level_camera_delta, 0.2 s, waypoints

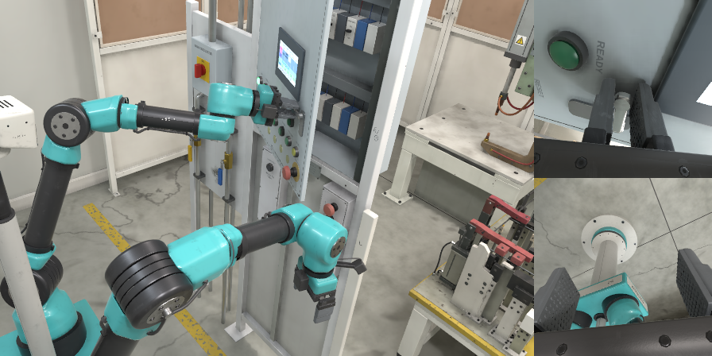R 165 832 742, 0 100 0, 38 0 -93, 94. L 107 555 1160, 95 20 23, 19 -98 5, 18. Camera 2022, 4 56 83, 100 -7 0

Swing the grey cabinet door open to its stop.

R500500500 L487501496500504501482
